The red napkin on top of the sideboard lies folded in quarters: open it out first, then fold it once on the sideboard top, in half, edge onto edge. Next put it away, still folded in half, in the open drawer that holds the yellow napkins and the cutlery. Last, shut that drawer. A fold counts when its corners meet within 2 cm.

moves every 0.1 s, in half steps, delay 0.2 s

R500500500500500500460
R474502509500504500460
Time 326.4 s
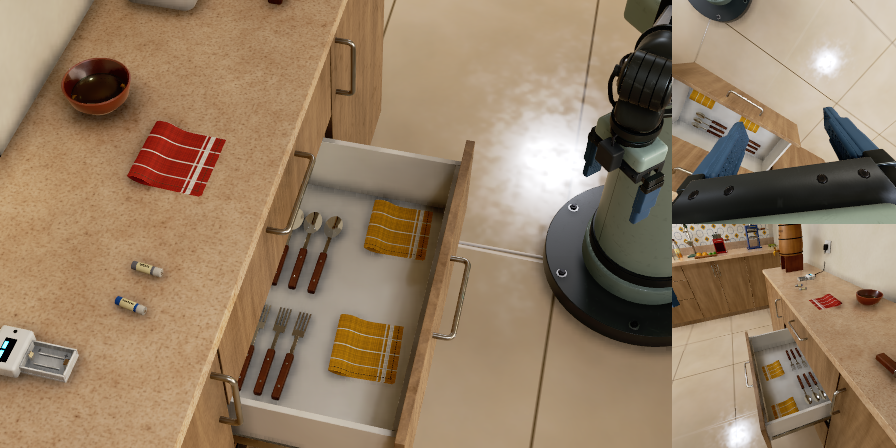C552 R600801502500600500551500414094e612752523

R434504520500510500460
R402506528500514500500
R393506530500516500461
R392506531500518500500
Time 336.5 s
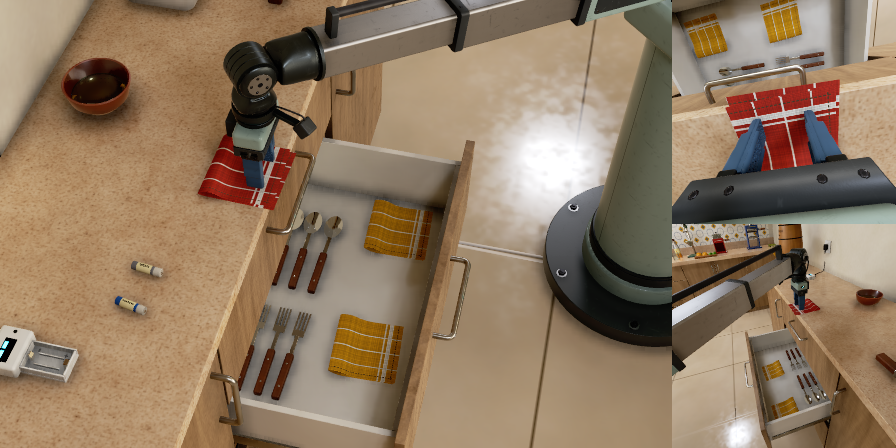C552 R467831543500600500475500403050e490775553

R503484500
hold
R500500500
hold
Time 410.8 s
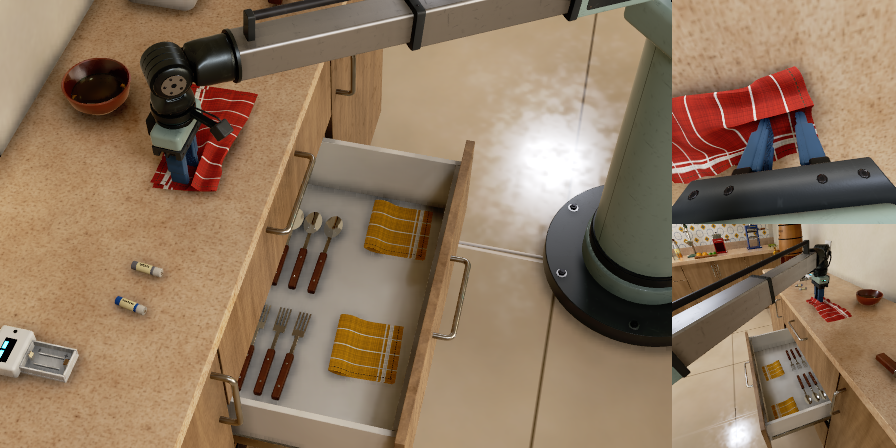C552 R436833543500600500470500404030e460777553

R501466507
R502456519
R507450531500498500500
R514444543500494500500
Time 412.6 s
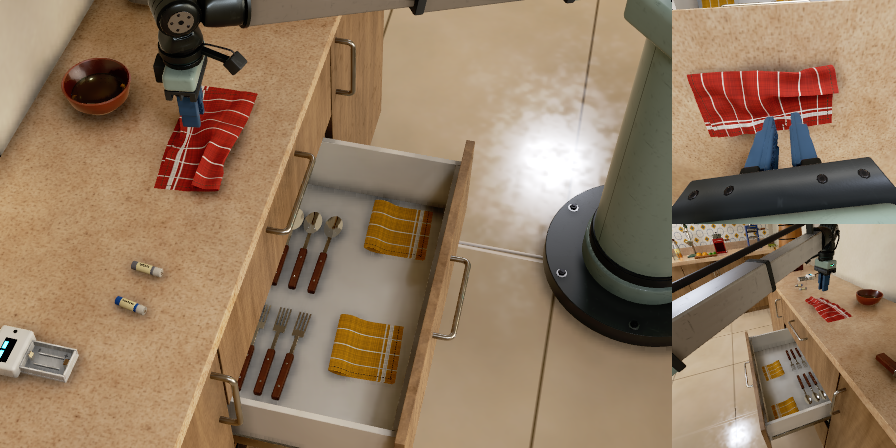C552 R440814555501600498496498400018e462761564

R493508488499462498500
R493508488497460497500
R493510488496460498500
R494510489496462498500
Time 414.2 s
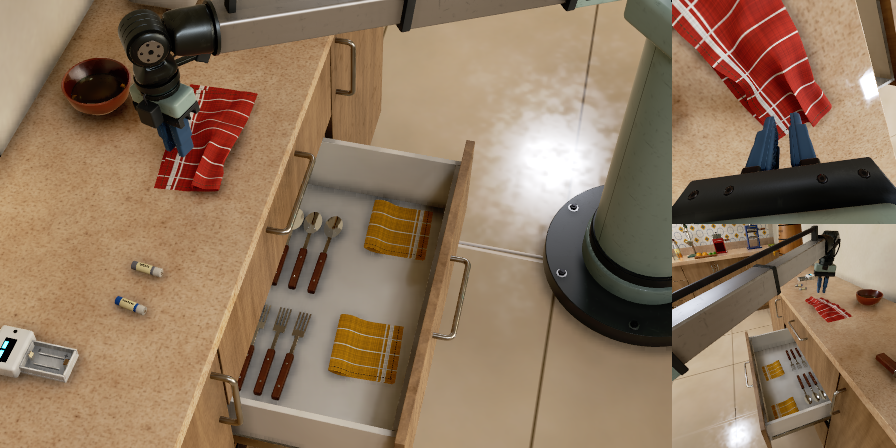C552 R434821545511599496586488451018e451767556

R494512489496464498500
R495518491496466498500
R498528494499478498500
R497532497
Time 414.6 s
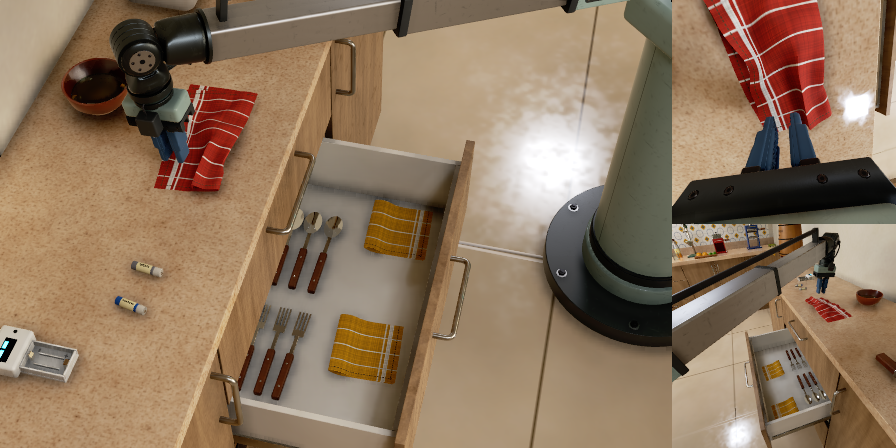C552 R433824543513599497596487476018e448770553

R499534498
R499532498
R500528500
R500518500
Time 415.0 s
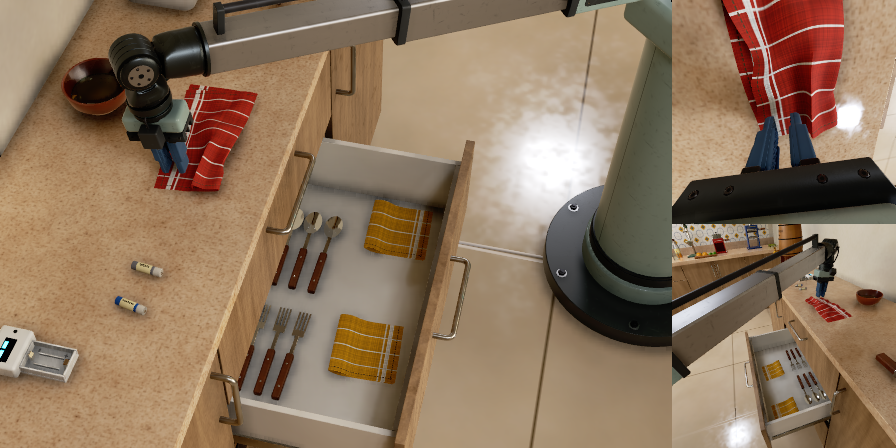C552 R433830542514599498597486482018e448776553

R500508500
hold
R500502500
hold
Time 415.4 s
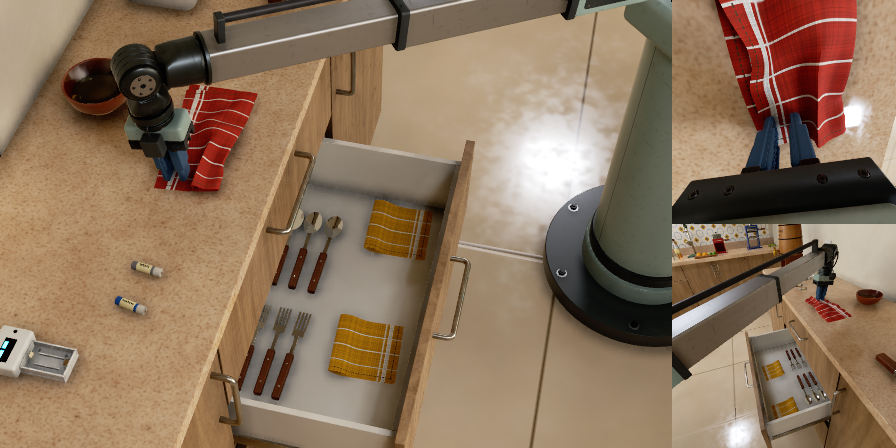C552 R433833542514599498597486482018e448778553

R500502500500500500511
R504502499
R509502498500500503519
R510502497501500504500
R509502498501500504524
R509502498501500504500
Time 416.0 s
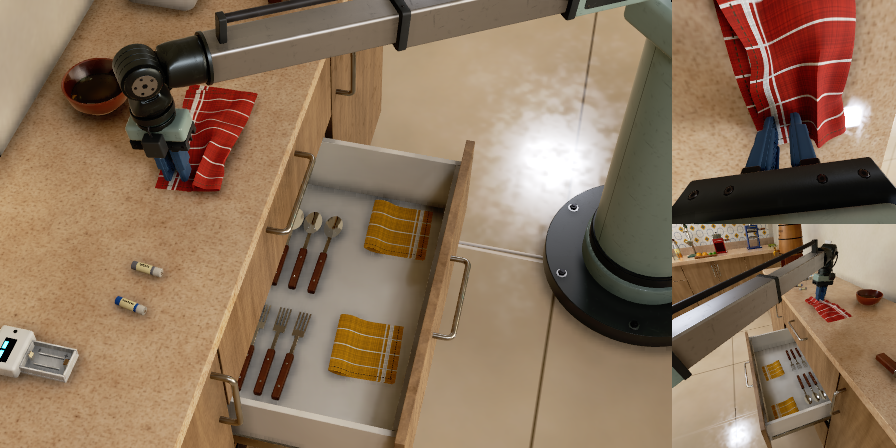C552 R434833542513599498598487482026e450778552

R510502500501500504514
R510504500501500504500
R509504498501500504508
R512502498
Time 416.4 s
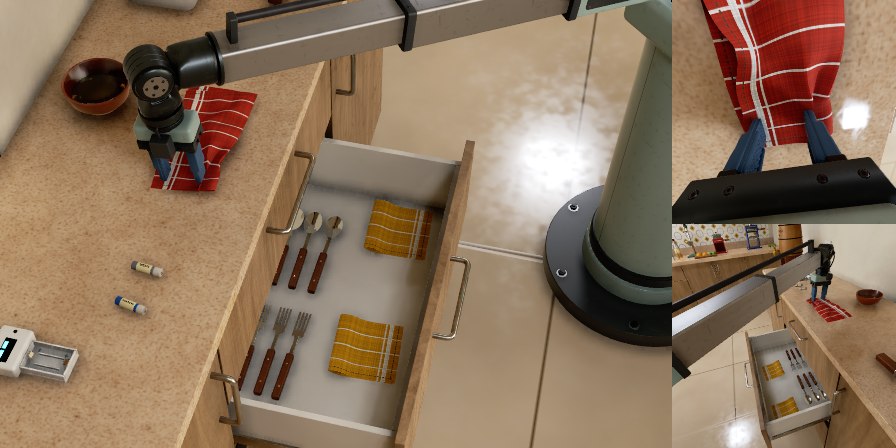C552 R436833542509600499598491482053e454778552

R510502500500500503508
R510502500
R510502500501500502508
R509502498
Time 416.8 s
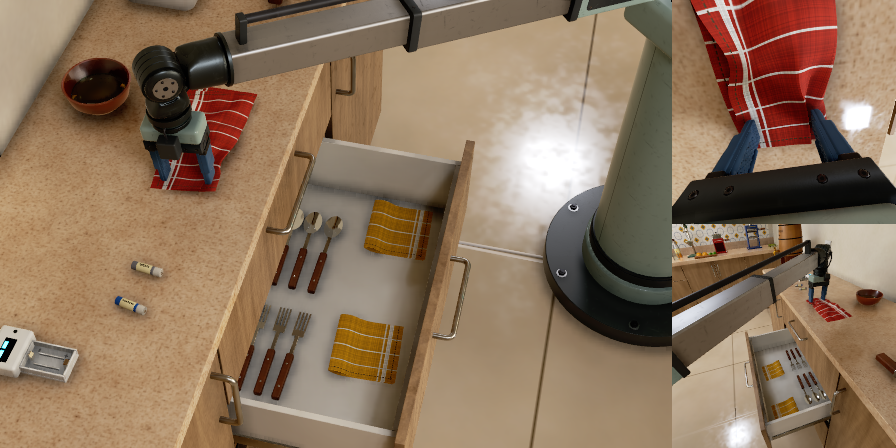C552 R438833541506600499598494482069e457778551

R509502498500500500505
R509502498498500501500
R509502498
R509502498
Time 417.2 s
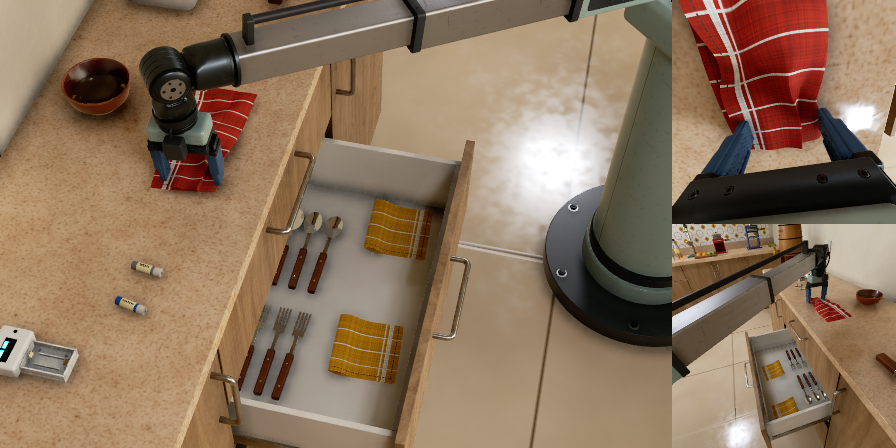C552 R439833541505600499598495482082e459778551

hold
hold
hold
hold
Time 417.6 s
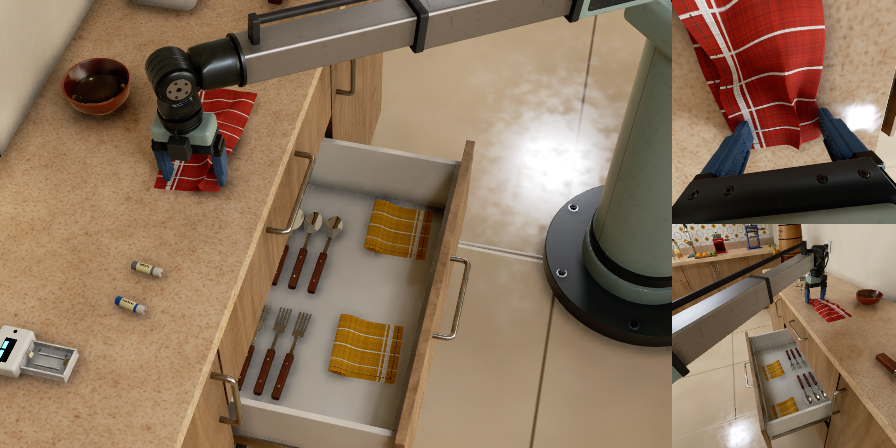C552 R440833541505600499598495482082e461778551

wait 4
R500480500
R500460503500502500460
R499452506500508500460
R499462508500518500460
R499470511501528502500
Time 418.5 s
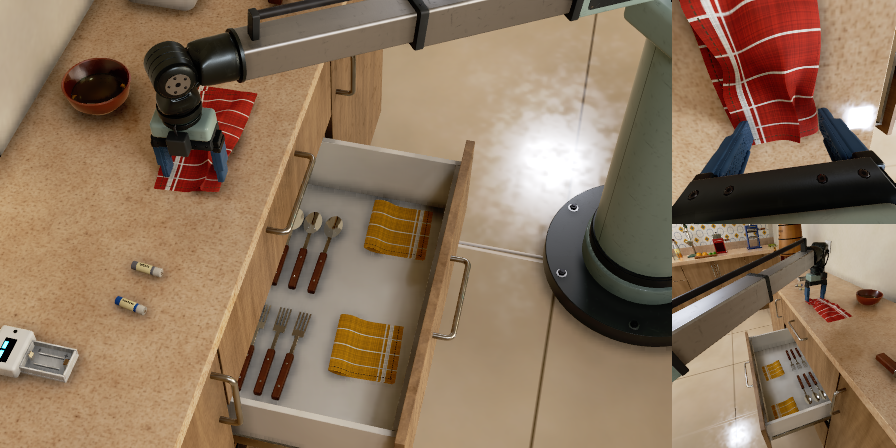C552 R440828541505600499598495481082e461772552

R499474514501534502500
R500480516501536502460
R500482518501538502460
R500482518501538502460
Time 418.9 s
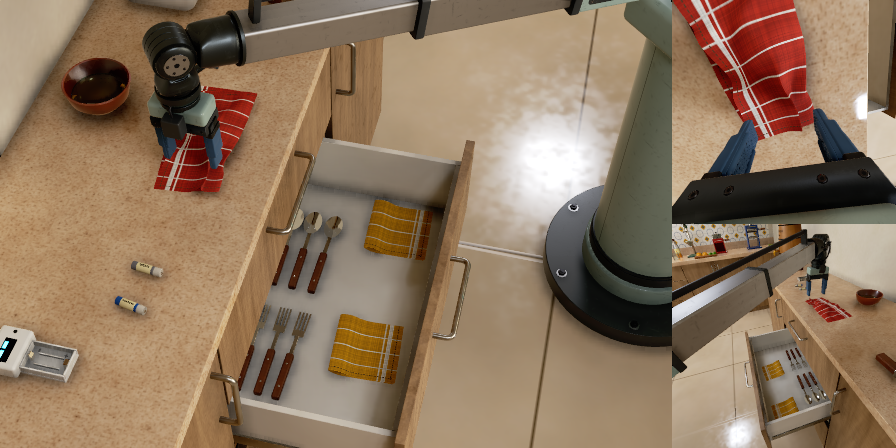C552 R440822543504600499592496462062e461767554

R498480517501538502464
R498480517501538502500
R498480517503538503500
R500480518503538503500
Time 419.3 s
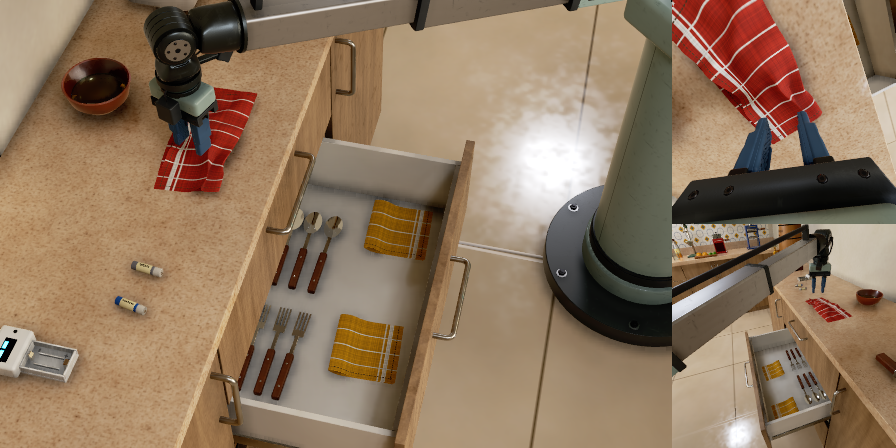C552 R440818547502600499579498438026e462764557

R501482517501538502500
R501484517501536502500
R501486517501538502500
R502488519500538500500
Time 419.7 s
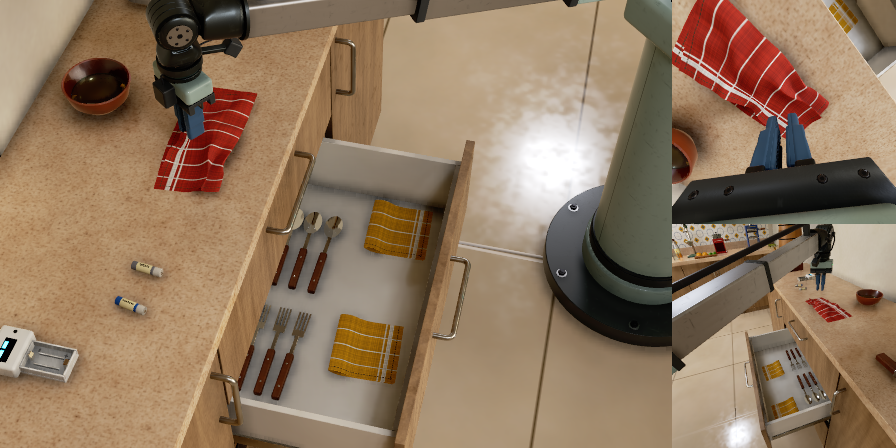C552 R440814551500600500559499419012e463760560

R502492519500538500500
R504492520500538500500
R505494519500538500500
R505492522500538500500
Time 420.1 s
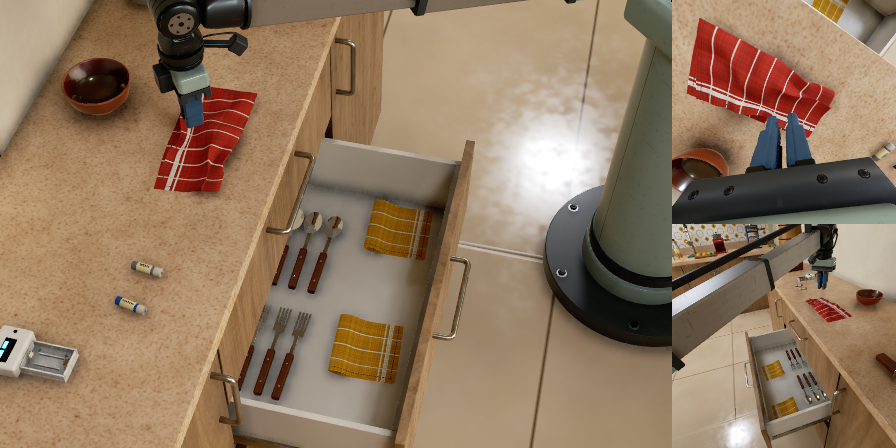C552 R441812554500600500535500406012e464759563

R505494519500538500500
R505492519500538500500
R505494519500538500500
R505494519500538500500
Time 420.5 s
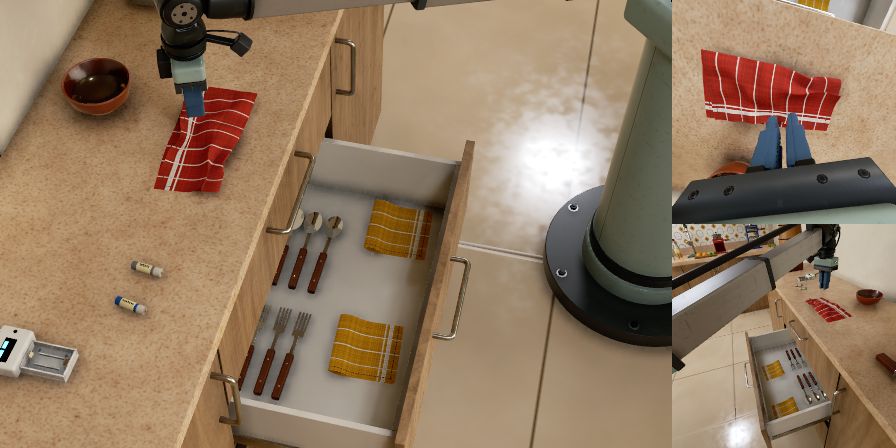C552 R442811559500600500509500400012e465757567

R505494519500536500500
R504494515500530500500
R503496513500522500500
R502500506500512500500
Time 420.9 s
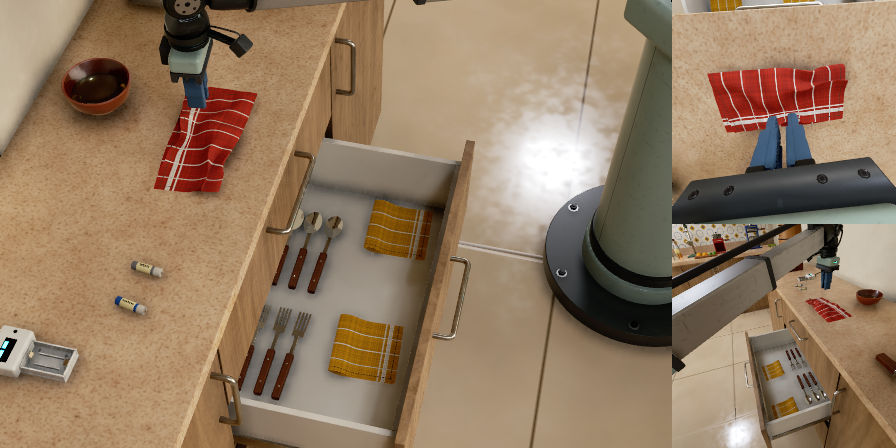C552 R443809562500600500483500402012e466756571

hold
R500500500
hold
R497504500500500500540
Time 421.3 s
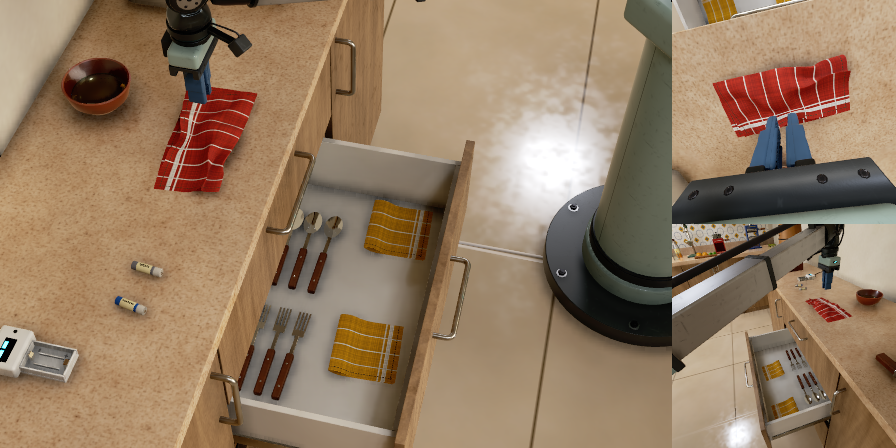C552 R443809563500600500475500403012e467756571

R485520494500498500540
R471538490500496500540
R465548485500496500540
R466550487500496500540
R473548489500496500540
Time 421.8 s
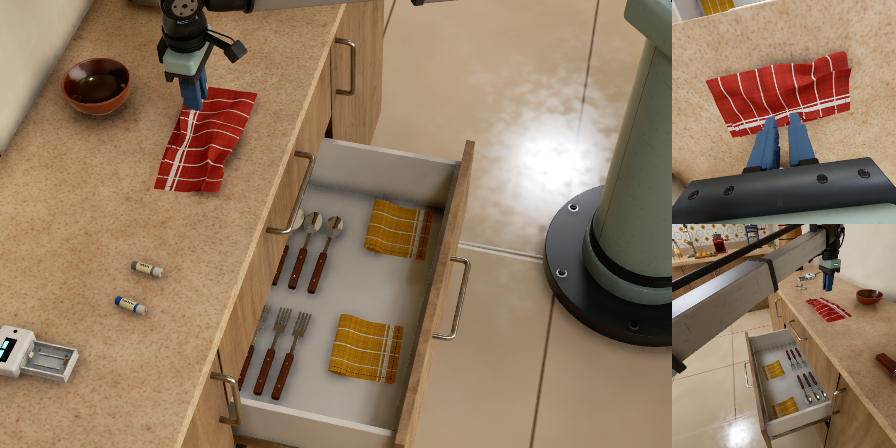C552 R439814562500600500477500403025e462762570

R481542492500498500540
R488538494500500500540
R493536498500500500537
R500532500
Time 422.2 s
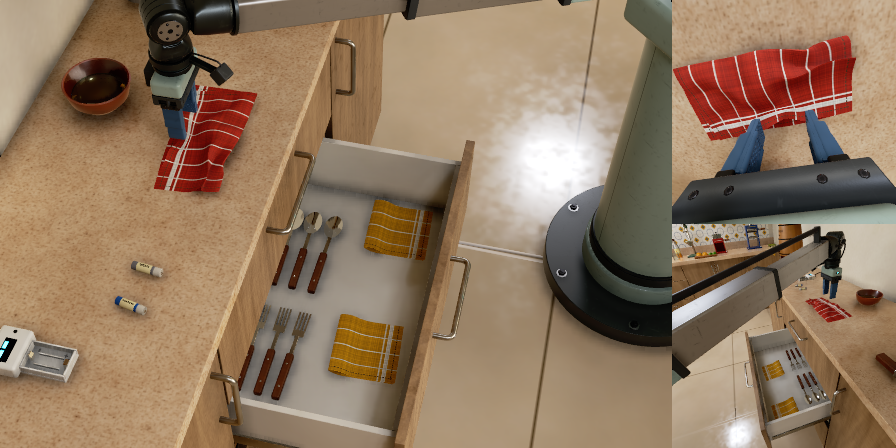C552 R434824560500600500478500402061e457770568

R500530500
R500526500
R500524500
R501520502
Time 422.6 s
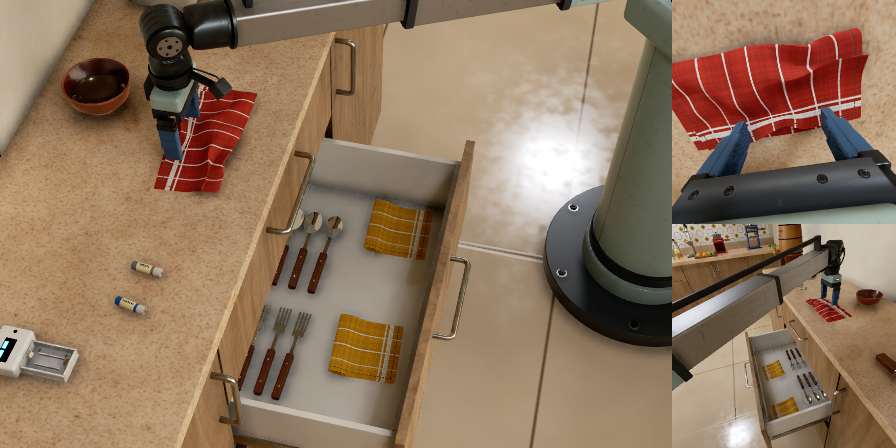C552 R434830560500600500478500402094e457775568

R500518500
hold
R500504500
hold
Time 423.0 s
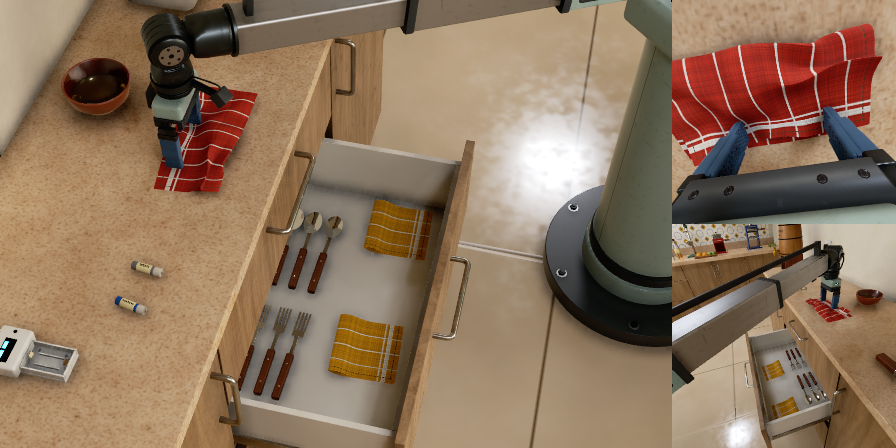C552 R434834560500600500478500402094e457779568

hold
R502502499
R517502496
R534502491
R545502489
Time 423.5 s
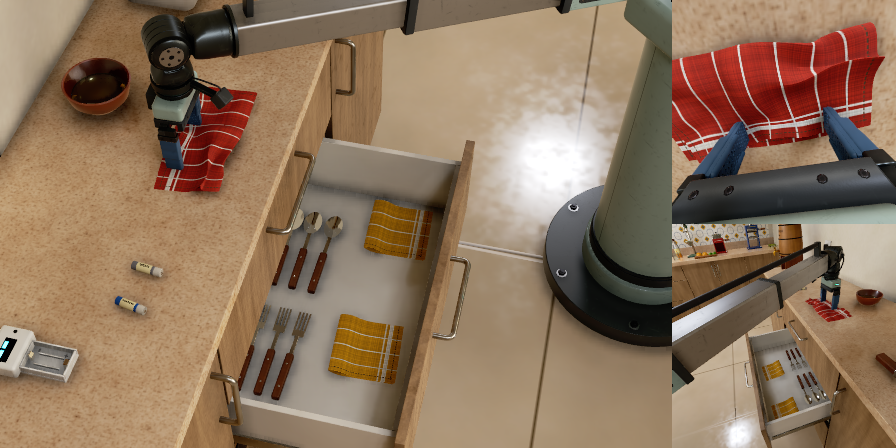C552 R434834560500600500478500402094e458778568

R547502488
R547502488500502500500
R547502488
R547502488
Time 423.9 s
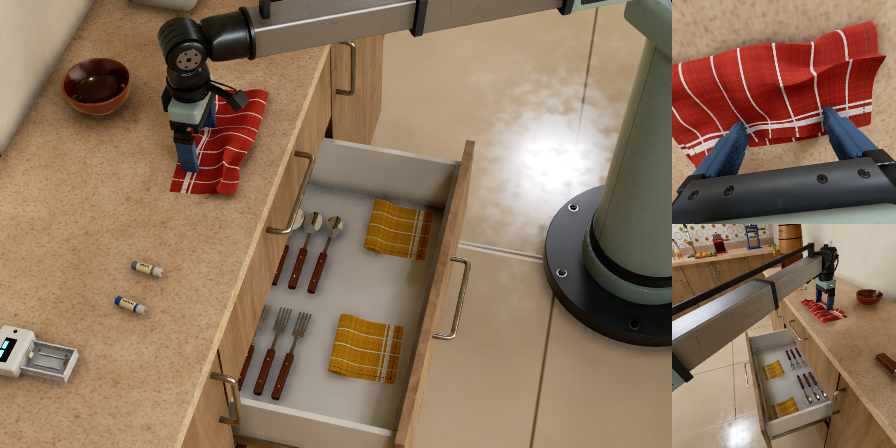C552 R443834558500600500478500402094e467779566

R547502488
R547502488
R545502489
R541502490500502500500
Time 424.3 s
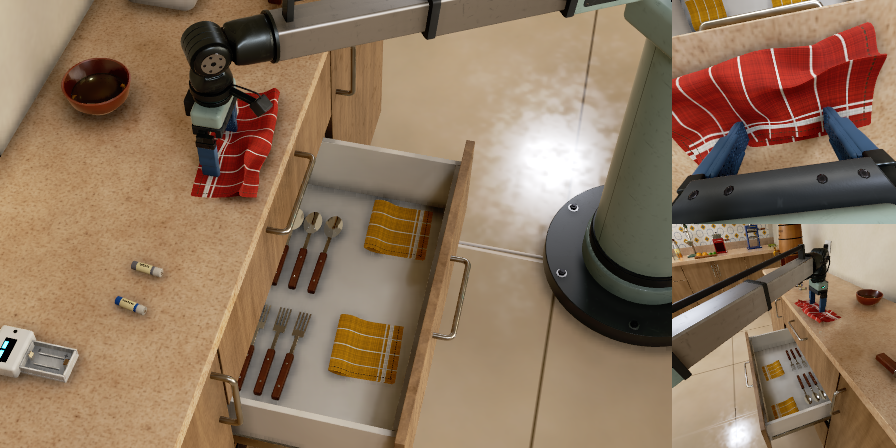C552 R452834555500600500478500403094e476779564

R534500491
R521492494
R513482497
R510466500
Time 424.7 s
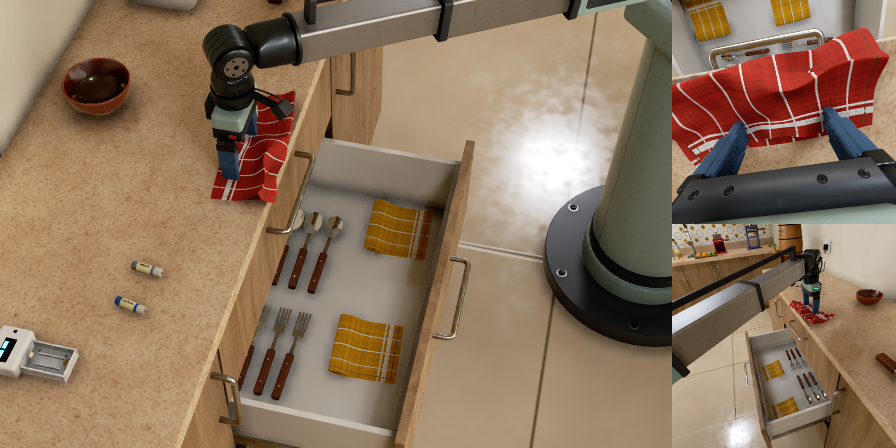C552 R459834553499600500477500403094e483778563

R510454502500500500460
R516442507500500500460
R524438514500502500460
R532440518
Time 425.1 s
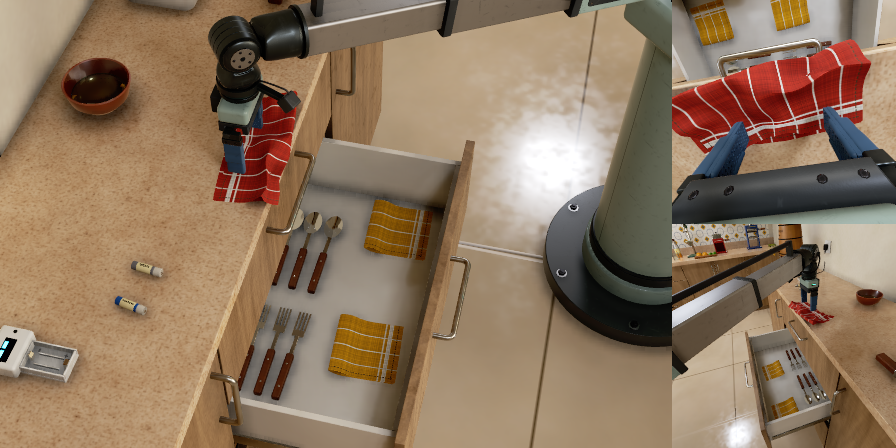C552 R461826554499600500477500403094e485770563

R532448518500502500460
R524464514499502498462
R513478507
R505490503
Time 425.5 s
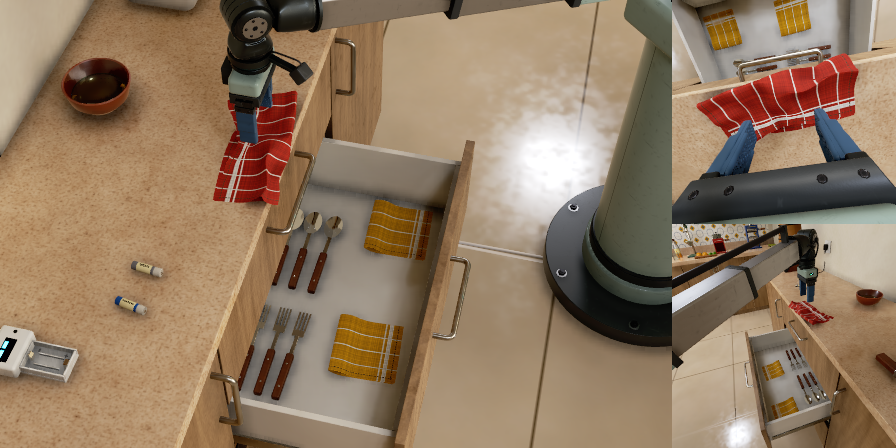C552 R467815557499600500475500403064e491761566

hold
hold
hold
hold
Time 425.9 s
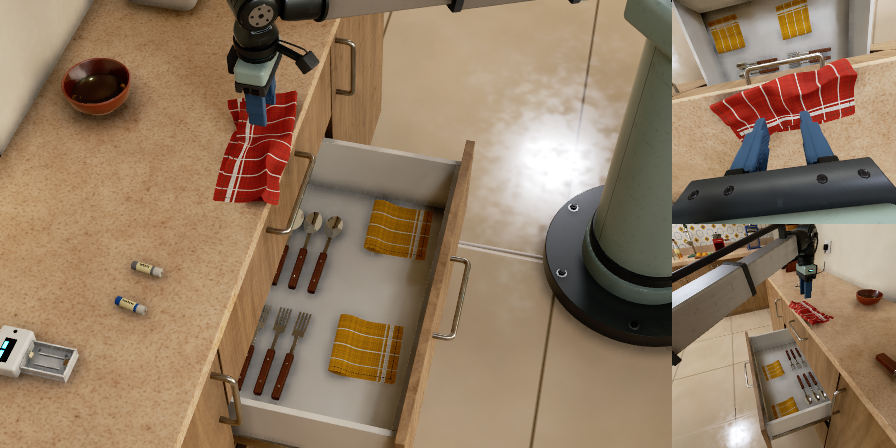C552 R469813558500600500475500403040e491760567

hold
R507514512500496500540
R516530526500494500540
R519538533500494500540
R520538530501494502540
R517538527501494502540
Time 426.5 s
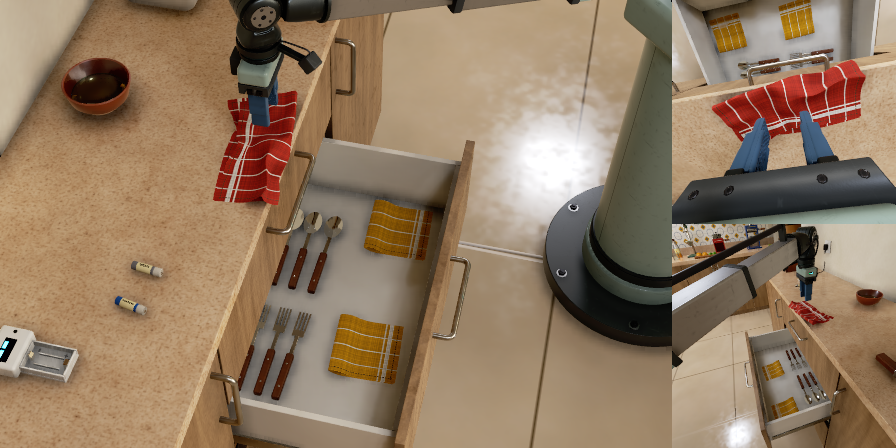C552 R471817561500600500477500403040e494764571

R513536523500494500540
R505532516500496500533
R500528510
R497526505
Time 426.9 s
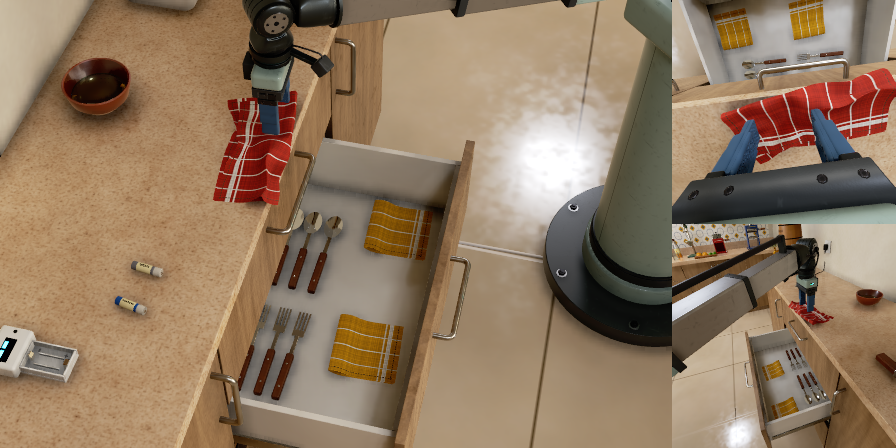C552 R474825566500600500482500402075e497771575

R495524504
R494522502
R491518502
R491516502
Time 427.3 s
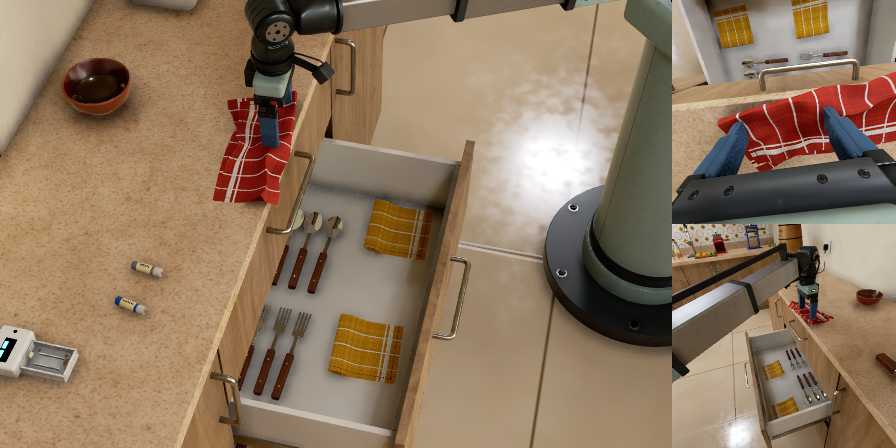C552 R473830567499600500482500402094e497775576

R491514502
R493514501
R496512501
R497508500
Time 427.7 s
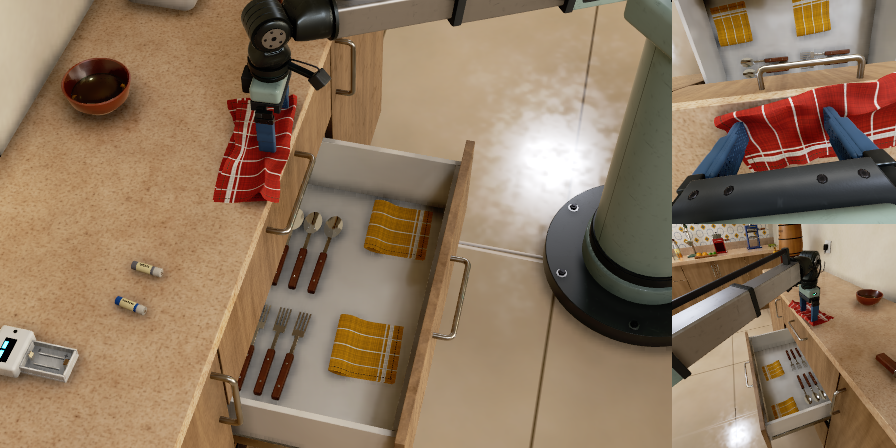C552 R471833568499600500482500402094e495778576

R500504500
hold
hold
hold
R509502498500504500500
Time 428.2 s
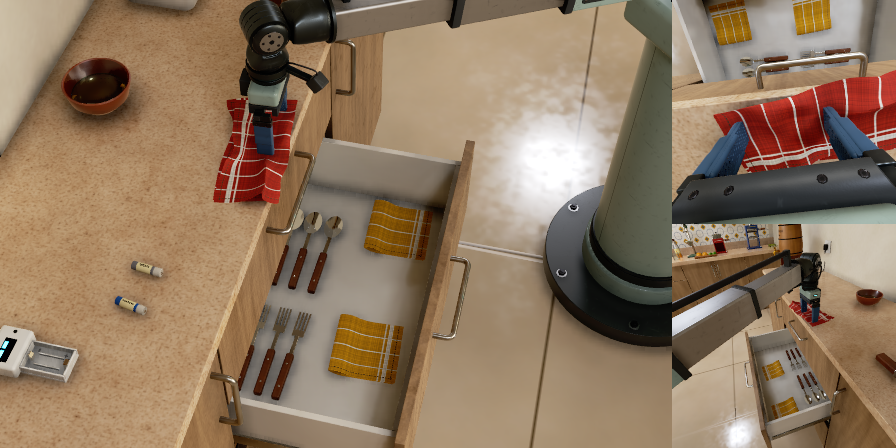C552 R471834568499600500482500402094e495779576

R517502496499508498500
R522504495499512498500
R519502495500512500500
R515498496500508500500
R510490497500504500500
